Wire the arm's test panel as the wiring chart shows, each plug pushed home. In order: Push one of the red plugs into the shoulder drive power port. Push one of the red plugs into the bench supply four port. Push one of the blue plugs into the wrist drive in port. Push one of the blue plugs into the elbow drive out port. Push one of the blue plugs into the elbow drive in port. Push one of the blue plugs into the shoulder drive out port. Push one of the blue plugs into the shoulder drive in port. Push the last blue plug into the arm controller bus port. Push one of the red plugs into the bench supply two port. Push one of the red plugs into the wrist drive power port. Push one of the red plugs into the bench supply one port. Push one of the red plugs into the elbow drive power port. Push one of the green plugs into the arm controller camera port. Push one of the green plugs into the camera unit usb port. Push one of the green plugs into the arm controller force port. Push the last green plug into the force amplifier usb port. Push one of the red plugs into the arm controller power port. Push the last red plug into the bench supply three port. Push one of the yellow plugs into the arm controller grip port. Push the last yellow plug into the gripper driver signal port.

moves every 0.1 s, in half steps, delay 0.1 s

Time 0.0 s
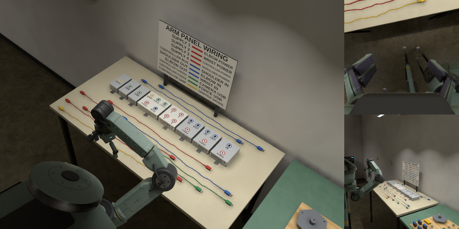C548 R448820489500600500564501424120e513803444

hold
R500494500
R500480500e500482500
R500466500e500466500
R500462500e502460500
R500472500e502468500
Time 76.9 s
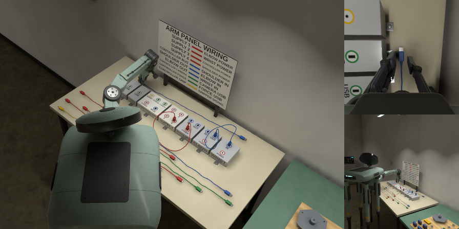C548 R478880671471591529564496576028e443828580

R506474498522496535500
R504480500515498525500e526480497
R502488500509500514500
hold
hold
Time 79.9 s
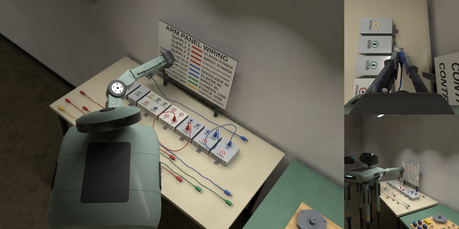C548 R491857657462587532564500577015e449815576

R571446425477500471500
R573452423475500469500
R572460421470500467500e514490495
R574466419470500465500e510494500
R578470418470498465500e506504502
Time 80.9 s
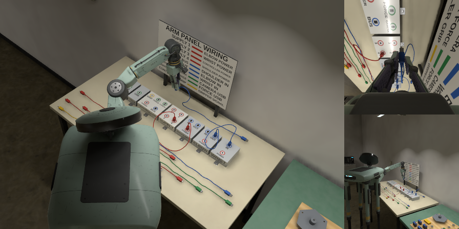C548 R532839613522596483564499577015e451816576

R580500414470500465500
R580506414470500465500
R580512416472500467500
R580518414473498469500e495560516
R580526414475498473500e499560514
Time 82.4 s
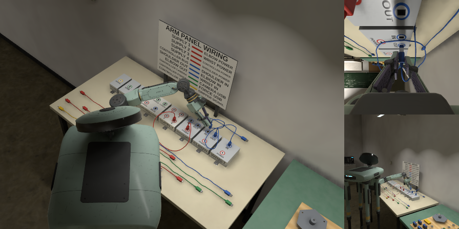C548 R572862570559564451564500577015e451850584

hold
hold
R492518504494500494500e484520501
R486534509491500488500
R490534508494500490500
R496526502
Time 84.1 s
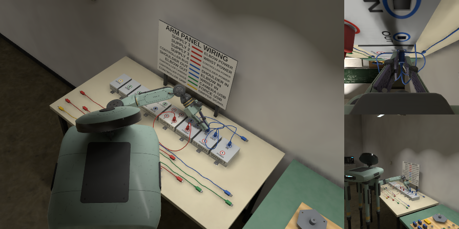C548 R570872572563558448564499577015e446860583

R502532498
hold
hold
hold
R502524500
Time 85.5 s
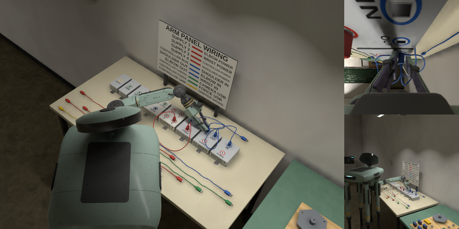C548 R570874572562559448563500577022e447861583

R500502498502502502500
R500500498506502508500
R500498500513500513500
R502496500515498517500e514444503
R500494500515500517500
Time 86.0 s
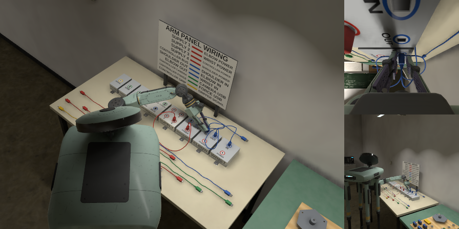C548 R570873572557568453564500577022e449853584

R500496500
R500500500502500504500
R500500500
hold
R500500500500500500478
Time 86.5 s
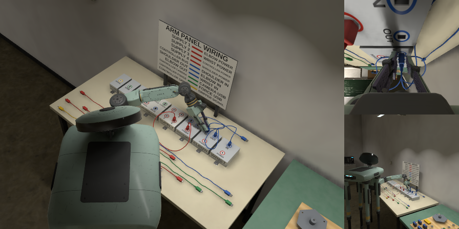C548 R570873572553572456564500577022e451849584

hold
hold
hold
hold
hold
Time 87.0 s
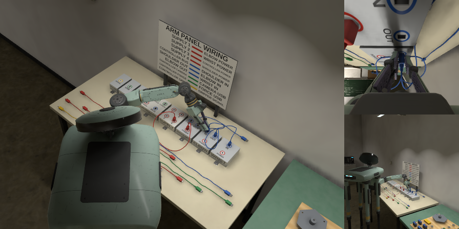C548 R570873572553572456564500577015e451849584

hold
R500506500
R500512500
R500520500
R500524500
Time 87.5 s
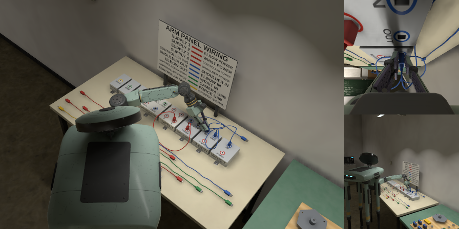C548 R570873572554571455564500577015e450850584

R502526500
hold
hold
hold
R502510498
R502500498
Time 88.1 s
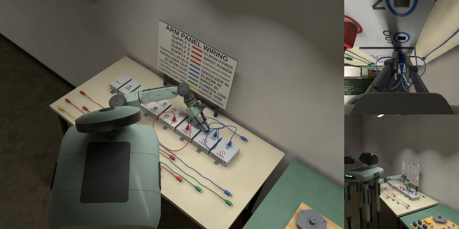C548 R570873572555571455564500577015e450851584

R502498498
hold
hold
hold
R500504500
R500508500500500498513
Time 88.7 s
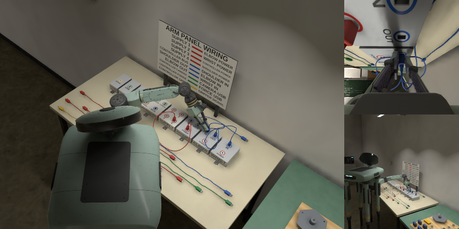C548 R570873572553572456564500577015e451849584

hold
hold
hold
hold
hold
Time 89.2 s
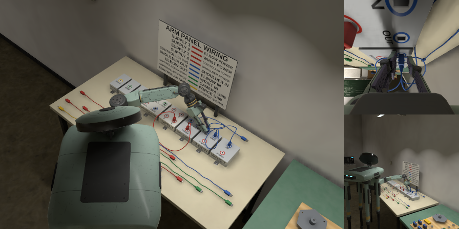C548 R570874572554572456564500577027e451850584

R498502500
R492488506
R483472515e488482499
R475460521e488474499
R471458523
R473454521
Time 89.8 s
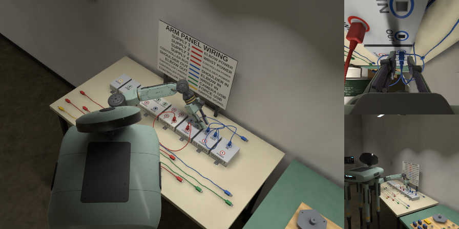C548 R566868575554572456564500577028e447846583

R477450521
R477440519
R475434521
R473428521e496458494
R475428521
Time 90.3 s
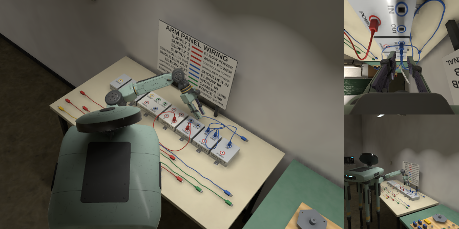C548 R559852581554572456564500577028e445838582

R481434517
R487446513
R492470506
hold
hold
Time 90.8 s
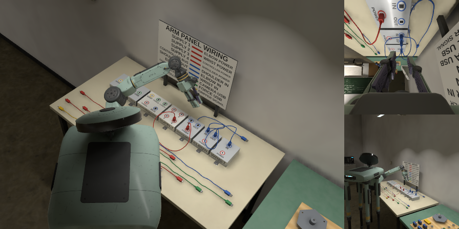C548 R555838584554572456564500577028e446833581

hold
R500500500
B499499500
B495495500
B488486500
B479477500
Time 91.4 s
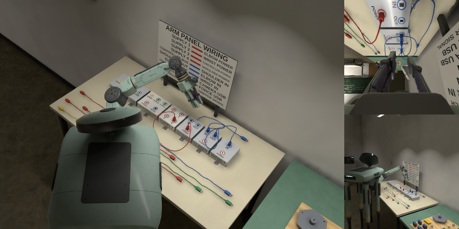C548 R557838582554572456564500577028e449833579

B473470500
B470467500
B470468500
B474472500
B481479500
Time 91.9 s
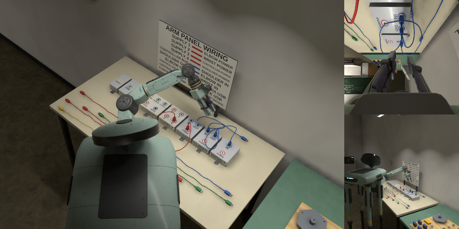C548 R575838567553572456564500577028e466833565

B489487500
hold
hold
hold
hold
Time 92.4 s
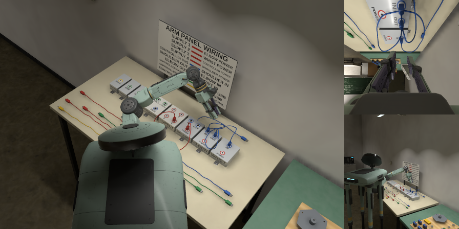C548 R578838565554572456564500577028e469833562

hold
hold
hold
R526508493504500502500
R553516486510502504500
R565518485526514505500
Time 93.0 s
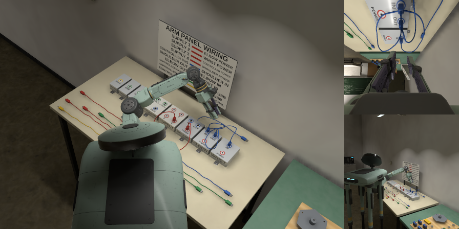C548 R582839564553573457564499577028e474832563

R564516489544526506500
R554512492554538504500e567456485
R544512494554546500500e559464485
R538512496552552500500e553474486
R536512496550554502500e553476484
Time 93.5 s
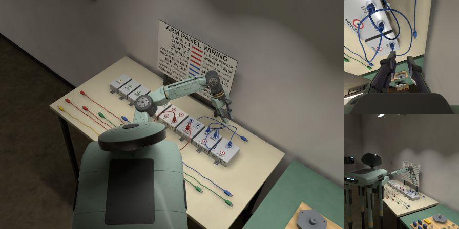C548 R597843562540589477585474546028e492823559

R534510496546556504500e551482484
R532512499542556506500e549482482
R532512499538558506500
R530512499534560508500
R530514501532562509500
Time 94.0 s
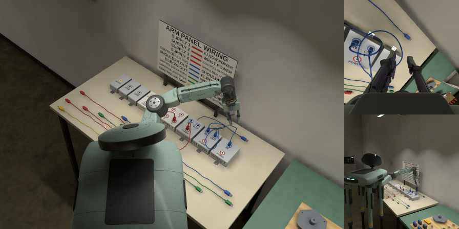C548 R606847561528596496594471483028e506819554

R528516501528562509500
R528516503524562507500e537502486
R528516503520564507500e535502484
R526516503516566505500e534508488
R526518505512568503500e532516491
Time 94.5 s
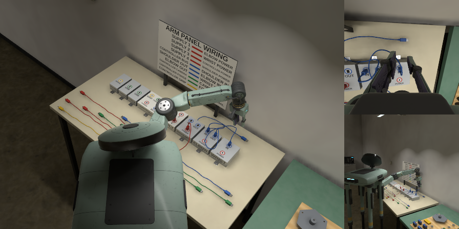C548 R614851561521598503568488428028e517821550

R524520507508566500500e526518495
R524520507506566498500
R522522507504566496500
R522524505502564494500
R520526507502564492500
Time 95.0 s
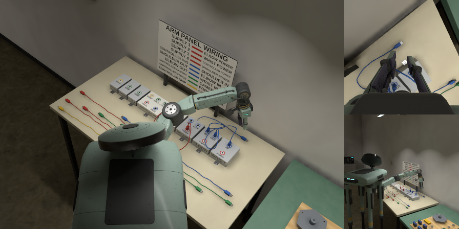C548 R620856563522597495512492401028e524827549

R520528507502564490500e520522495
R518534509503564488500e518520497
R518538509503564486500
R518544509503562486500
R516548509503556486500
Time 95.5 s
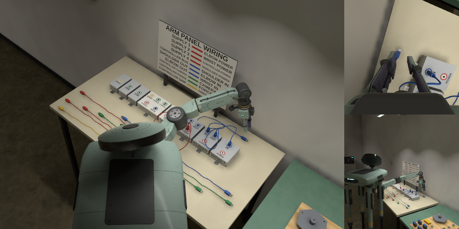C548 R626865565525595482453496412028e529835547

R512548505504534490500
R506542506502512496500
R502524502
hold
R500500500
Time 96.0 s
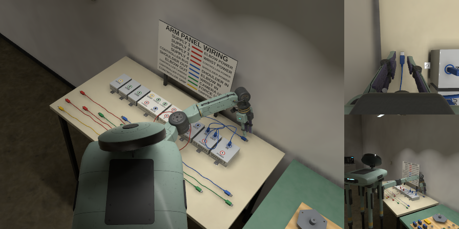C548 R628875566526594478435500424028e530840548

hold
hold
hold
R496518500
R492538500500502500500
R492546500e483520515
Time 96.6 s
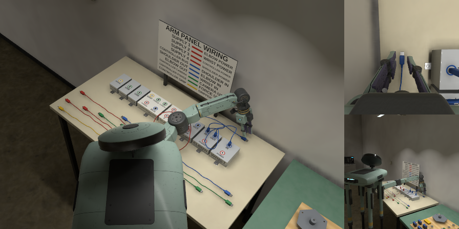C548 R627879567526594478435500424028e529843549

R498540500500502500500
R500528500
R500520500
R500510500
hold
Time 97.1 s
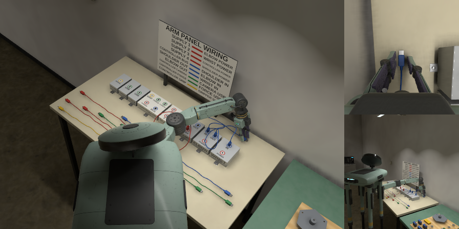C548 R627887567526594478434500425028e527846551

hold
R500500500500500500472
hold
hold
hold
hold
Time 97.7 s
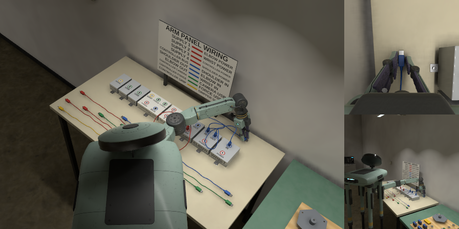C548 R627887567526594478434500425016e527846551

hold
hold
hold
hold
hold
R510488492
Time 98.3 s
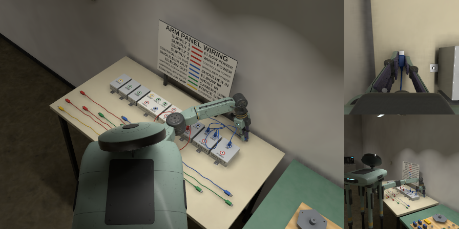C548 R627887567526594478434500425015e527846551

R521478481
R539482466500498500500
R550496460
R552506458500496500500
R544508464
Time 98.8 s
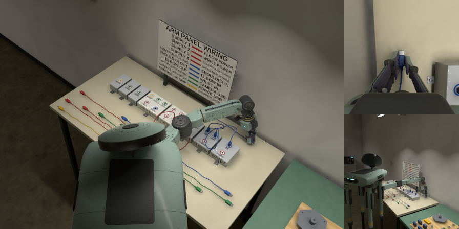C548 R637884558526594477436499424015e537844543

R531512475
R521516483
R510512492
R502504498500500500513
R500500500
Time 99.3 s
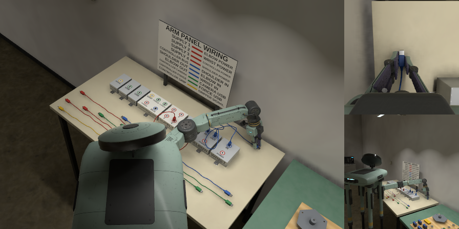C548 R642887554526594478436500423015e541845539

hold
hold
hold
hold
hold
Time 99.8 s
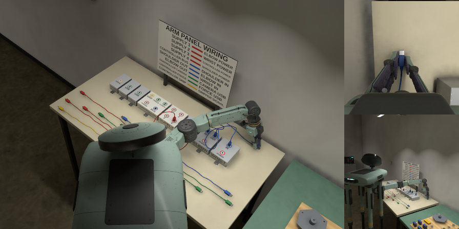C548 R642887554526594478436500423022e541845539

hold
hold
hold
R498480502491500488500
R496462504481500477500e454504542
R490454508475500469500e442518551
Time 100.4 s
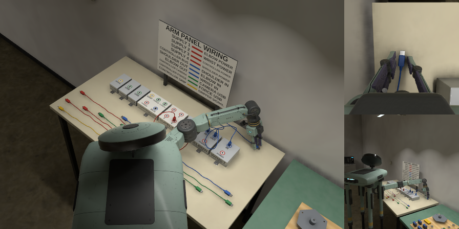C548 R642884554531591474436500423028e537846544

R490456506475500469500e442528545
R490466508479500475500
R492474506485500485500
R496490502
R500496502498500498500
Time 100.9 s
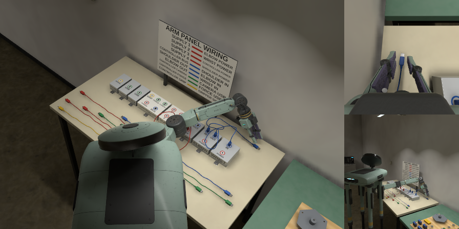C548 R639875556549577459436500423028e527850551

R500498500
hold
R500504500500502500500
R500522500500510500500
R500540500500516500500
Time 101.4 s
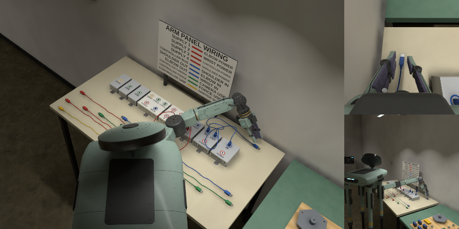C548 R639875556549577458435500424028e528851550

R500544500500512500500
R500540500500508500500
R500530500
R500522500
hold
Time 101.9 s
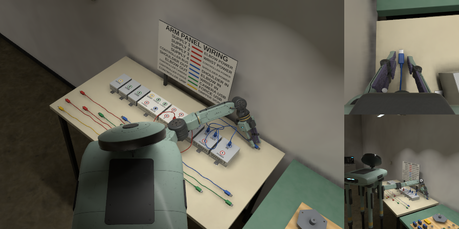C548 R640885556545576454429500430028e530856549

hold
hold
R500504502500500500472
hold
hold
hold
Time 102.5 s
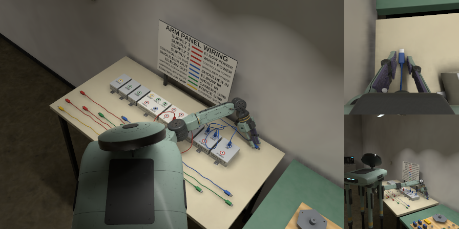C548 R640886556546576454429501430019e530856549

R498502498
hold
hold
hold
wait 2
R496472496
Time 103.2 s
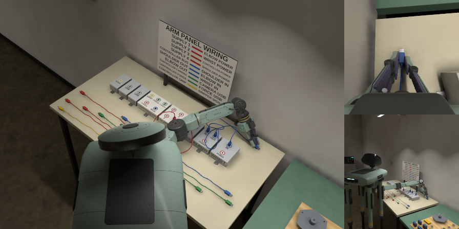C548 R639886556546576454429500430015e530856549

R490442494500498504500e494466506
R480416493495486512500e488450507
R470408491489472523500e484442509
R462412494485458531500e478440511
R456420496482450537500
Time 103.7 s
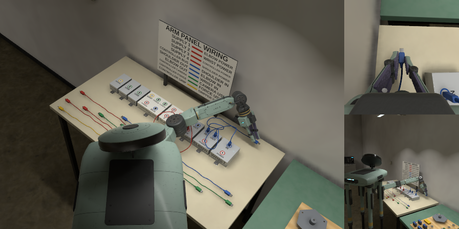C548 R634868555543579457441489420015e526844551

R450434498480446539500
R450446502482446537500
R450452502484444535500
R448458502483442533500e468460509
R446464506483440533500e460462508
